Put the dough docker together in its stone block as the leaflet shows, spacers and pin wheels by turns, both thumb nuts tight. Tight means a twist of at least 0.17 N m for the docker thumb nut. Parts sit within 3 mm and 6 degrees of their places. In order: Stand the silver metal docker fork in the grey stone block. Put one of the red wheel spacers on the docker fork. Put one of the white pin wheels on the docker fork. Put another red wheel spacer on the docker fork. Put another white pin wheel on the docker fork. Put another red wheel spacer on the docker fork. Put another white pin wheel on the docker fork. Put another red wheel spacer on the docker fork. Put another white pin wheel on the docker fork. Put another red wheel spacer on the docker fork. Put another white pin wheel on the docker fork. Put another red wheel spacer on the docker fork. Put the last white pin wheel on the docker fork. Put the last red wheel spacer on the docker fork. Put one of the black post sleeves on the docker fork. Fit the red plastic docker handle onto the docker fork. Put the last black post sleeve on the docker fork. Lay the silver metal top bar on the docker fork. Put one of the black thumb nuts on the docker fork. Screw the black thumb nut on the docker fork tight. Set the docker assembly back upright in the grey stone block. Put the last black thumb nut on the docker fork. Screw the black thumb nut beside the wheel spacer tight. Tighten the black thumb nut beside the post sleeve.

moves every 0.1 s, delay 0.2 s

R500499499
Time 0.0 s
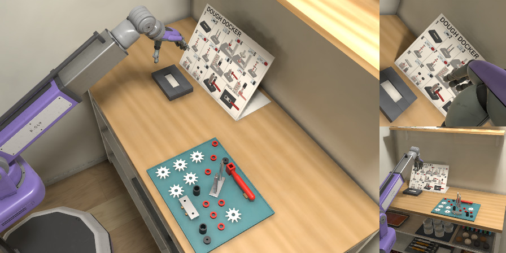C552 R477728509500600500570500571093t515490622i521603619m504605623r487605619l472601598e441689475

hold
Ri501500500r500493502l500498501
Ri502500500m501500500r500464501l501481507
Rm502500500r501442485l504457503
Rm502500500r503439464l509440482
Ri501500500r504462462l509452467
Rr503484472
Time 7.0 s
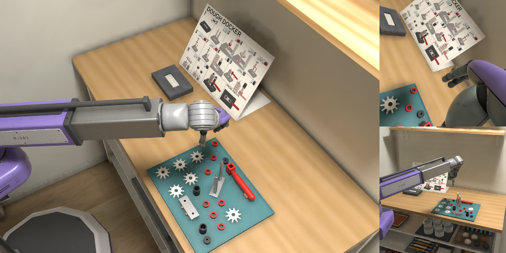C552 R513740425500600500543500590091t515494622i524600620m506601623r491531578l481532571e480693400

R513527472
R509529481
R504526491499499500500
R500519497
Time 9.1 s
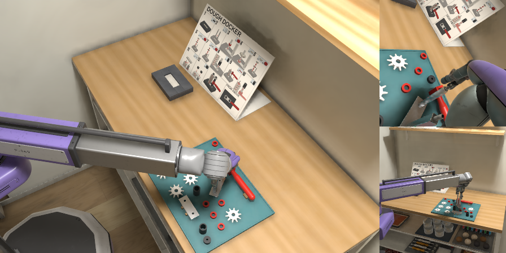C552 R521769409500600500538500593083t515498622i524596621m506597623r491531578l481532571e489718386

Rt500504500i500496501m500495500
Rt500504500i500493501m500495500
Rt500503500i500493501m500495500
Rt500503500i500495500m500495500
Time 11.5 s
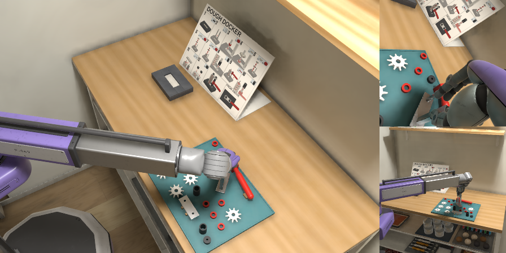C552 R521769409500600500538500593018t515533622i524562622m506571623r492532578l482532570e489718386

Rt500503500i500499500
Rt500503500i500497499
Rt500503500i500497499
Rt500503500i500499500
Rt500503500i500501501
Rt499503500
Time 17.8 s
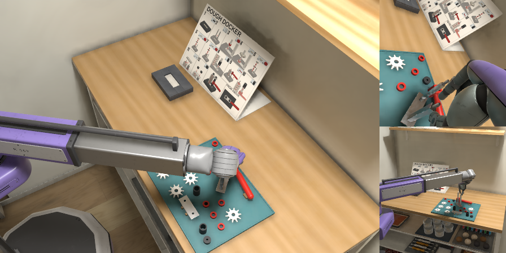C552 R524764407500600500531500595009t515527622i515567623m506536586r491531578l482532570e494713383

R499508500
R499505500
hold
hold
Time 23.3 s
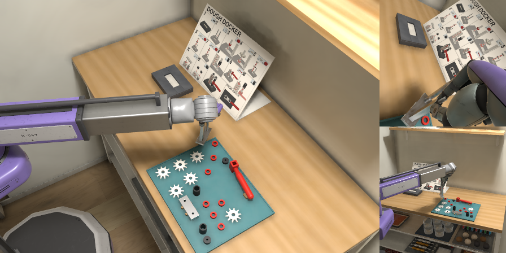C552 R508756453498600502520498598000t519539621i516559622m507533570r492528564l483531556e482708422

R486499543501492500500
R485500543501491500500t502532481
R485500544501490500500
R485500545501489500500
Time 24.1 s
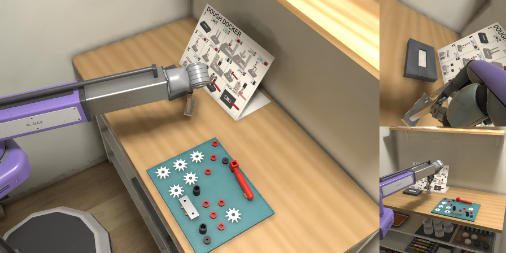C552 R496757489497600502497498600000t519539621i516559622m507533570r492528564l483531556e478709453

R485500542501490500500
R486499543501490500500
R485499543501490500500
R485499541501490500500
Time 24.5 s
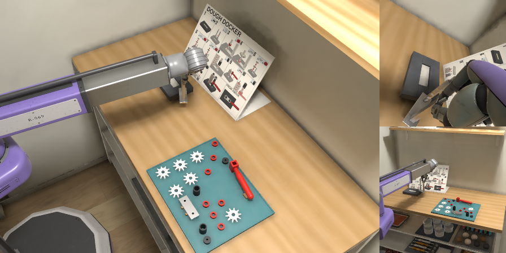C552 R490758506497600501483498598000t517539621i516559622m507533570r492528564l483531556e477710469

R488499534501492500500
R491500525500494500500
R493501517500496500500
R494502511501497500500
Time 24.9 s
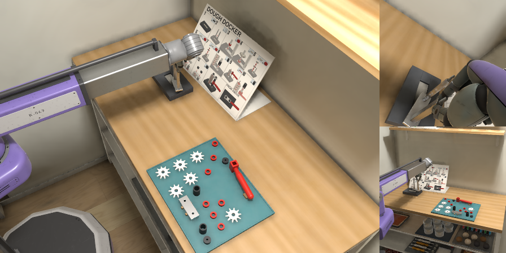C552 R484758523497600501470498595000t516539621i516559622m507533570r492528564l483531556e476710485

R495503509501497500500
R496504509501497500500
R496504510500497501500t504531482i507465482
R496504509500497500500
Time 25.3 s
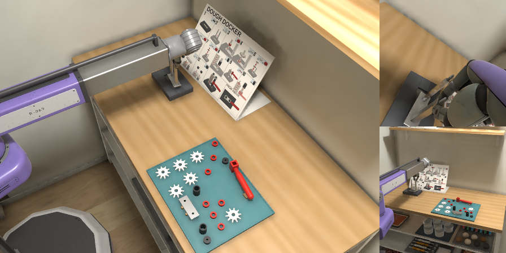C552 R482760529497600501464498593000t515539621i516559622m507533570r492528564l483531556e475711491

R497502505500498500500
hold
R499498499
hold
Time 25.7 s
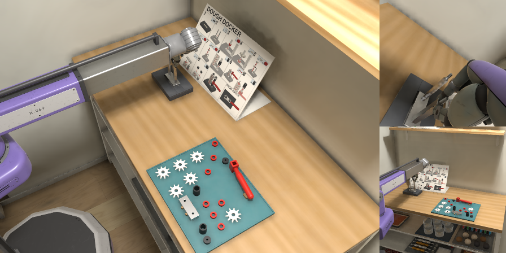C552 R481762532496600501461498592000t514539621i516559622m507533570r492528564l483531556e475713495

Rt508531482
hold
hold
R500499498
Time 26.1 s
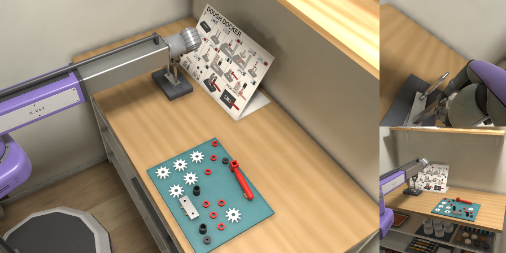C552 R480762532496600501461498592000t512539621i517559622m507533570r492528564l483531556e475713495

hold
hold
hold
R500498499501501500500t510531482
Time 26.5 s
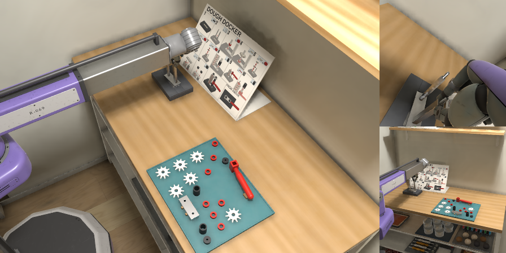C552 R481762532496600501461498592000t513539621i517559622m507533570r492528564l483531556e475713494

R500499499501503501500
R500499498501504502500
R500500498501504502500
R500499499501503501500
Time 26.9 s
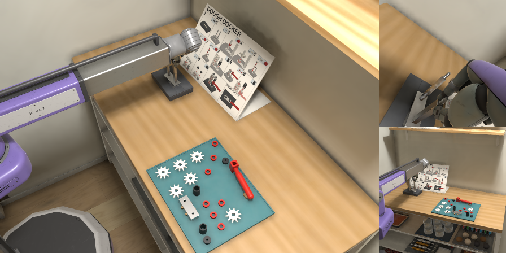C552 R481762532496600502462497593000t514539621i517559622m507533570r492528564l483531556e475713494

R500499499501503501500
R500499499501504501500
R500499499501504501500
Rt504532482i507466483
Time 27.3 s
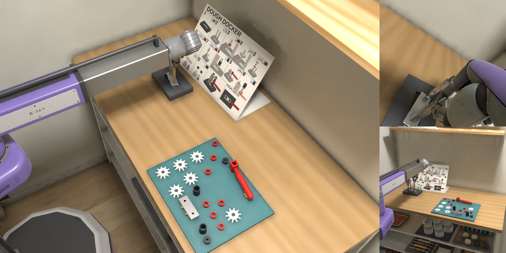C552 R481762532494600503467495594000t517539622i516559622m507533570r492528564l483531556e475714493

hold
R499499499501500500500
hold
hold
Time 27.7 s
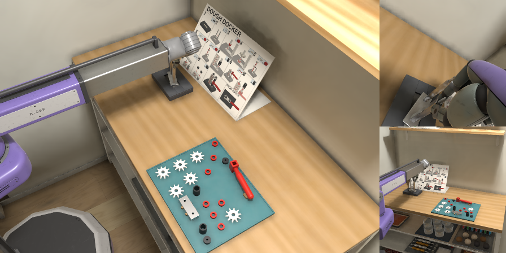C552 R481762532493600504470494595000t517539622i516559622m507533570r492528564l483531556e474714492

Rt503527486i506471487
Rt502523488i505474489
Rt501521490i504476491
Rt501519492i504478492
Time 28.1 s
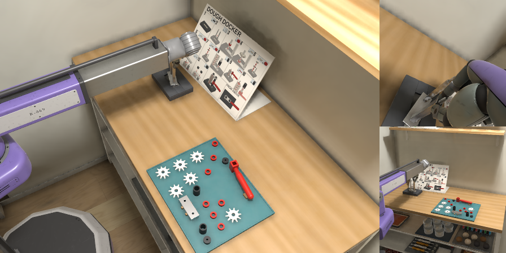C552 R481762532493600504470494595000t517539622i516559622m507533570r492528564l483531556e474715492

Rt501518493i504479493
Rt502517493i503480493
Ri499481493
Rt508517493
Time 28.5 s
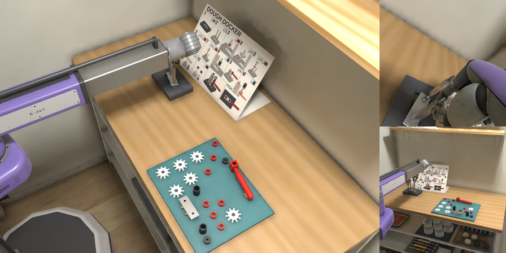C552 R481762532493600504470494595000t516538622i520558622m507533570r492528564l483531556e474715492

Rt512518493i498485494
Ri501488495
hold
Rt505520492i502489496
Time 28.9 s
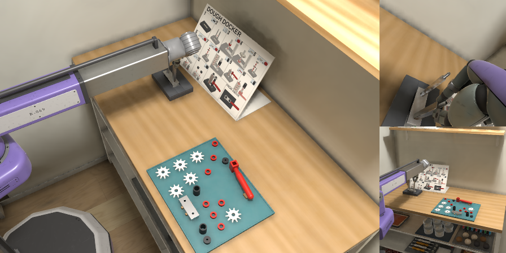C552 R481762532493600504470494595000t514535623i517555621m507533570r492528564l483531556e474715492

hold
R499498499500499500500t502520492
R499498499500497499500
R498498499500495499500
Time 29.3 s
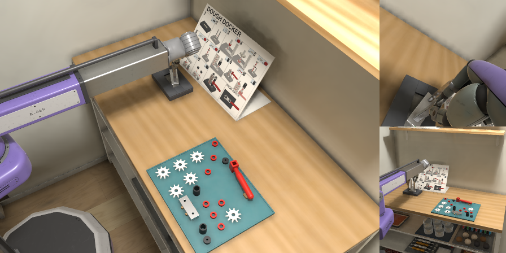C552 R481762532493600504470494595000t518536623i517557621m507533570r492528564l483531556e474715492

R498498498499495499500
R498498498499495498500
R498498499500495498500
R498498499500495499500
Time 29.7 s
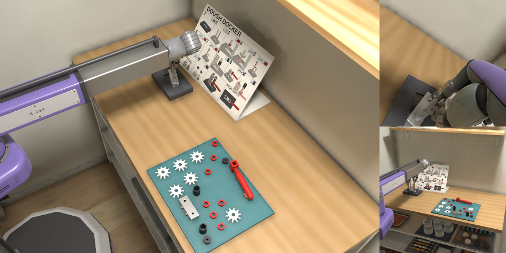C552 R480762532494600503465495594000t517536623i517557621m507533570r492528564l483531556e475714493

R498498498500495499500t501519492i502487496
R498498498499495498500
R498498499499495498500
R498498499500495498500
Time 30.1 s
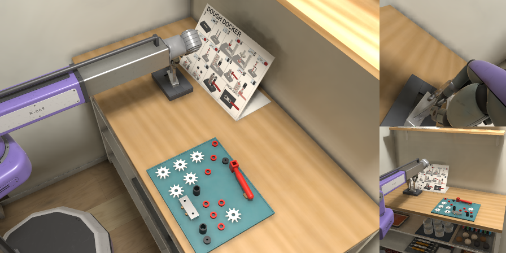C552 R480762532496600503459496591000t517536623i517557621m507533570r492528564l483531556e475714493

R498499498500495499500
R498499498500495499500
R498499499500494498500
R498498499500494498500
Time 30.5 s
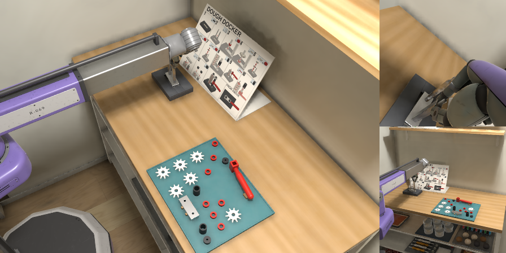C552 R479762531498600502452498588000t516536623i516557621m507533570r492528564l483531556e475713495

R498498498499495499500
R497498498499495499500
R497499499500495498500
R498499499500496498500
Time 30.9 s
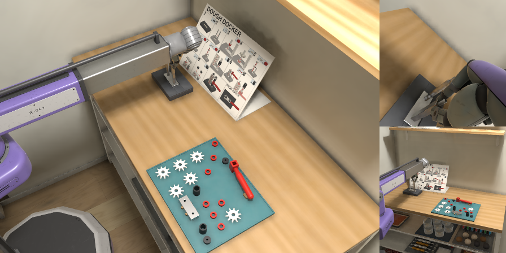C552 R479762531501600501445499584000t516536623i516557621m507533570r492528564l483531556e475712496

hold
hold
R500498500
hold
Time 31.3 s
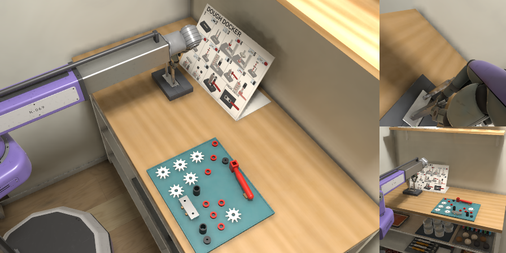C552 R478762531503600501441501581000t516536623i516557621m507533570r492528564l483531556e475712497

R501499501500501500500
hold
R501499500500501500500
R501498500
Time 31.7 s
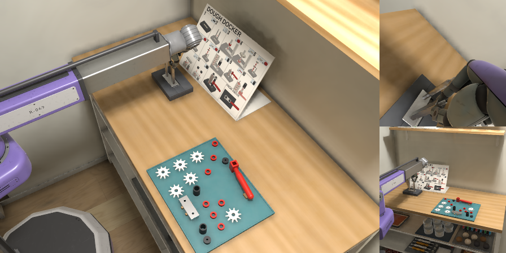C552 R479762531503600501441501581000t516536623i516557621m507533570r492528564l483531556e475712497

R501499501501501500500
hold
R500499501500501500500
R501498501500501500500
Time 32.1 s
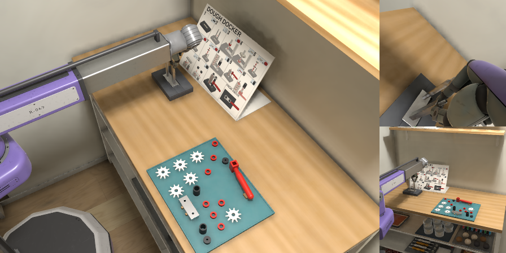C552 R479762532503600501442501582000t516536623i516557621m507533570r492528564l483531556e476712497

hold
R501498500t501519492
R500498500500501500500
hold
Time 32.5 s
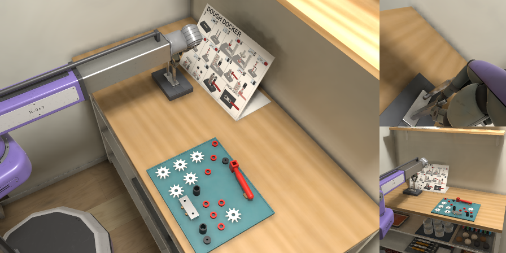C552 R480762532503600501443501582000t516536623i516557621m507533570r492528564l483531556e476712498

R499499499
hold
hold
R500498499501501500500
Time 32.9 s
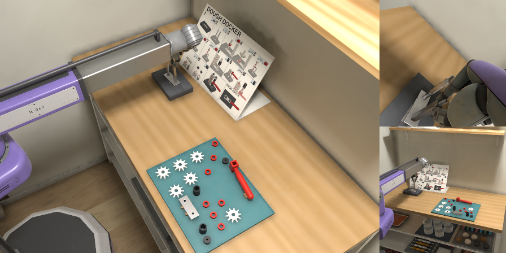C552 R480762533503600501444501583000t515536622i516557621m507533570r492528564l483531556e476712498

R500499498501502500500
R500499498501503501500
R499499498501503501500
R499499498501503500500
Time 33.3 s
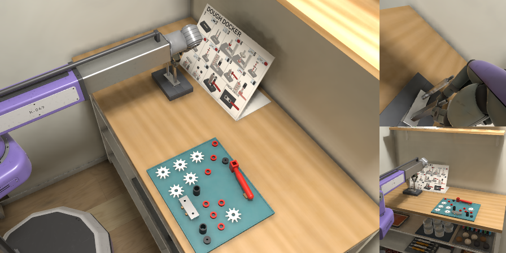C552 R480762533503600501445500584000t515536622i516557621m507533570r492528564l483531556e476712497

R499499498500504500500
R499499499500504500500
R499499499501503500500
hold
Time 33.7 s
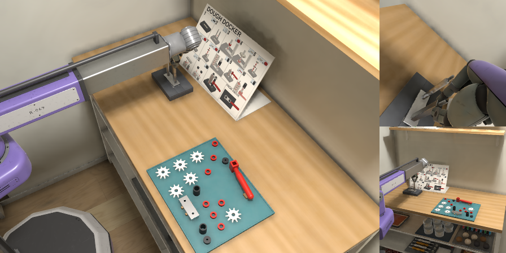C552 R480762532502600502449499586000t515536622i516557621m507533570r492528564l483531556e475713496

hold
Rt504519492
hold
hold
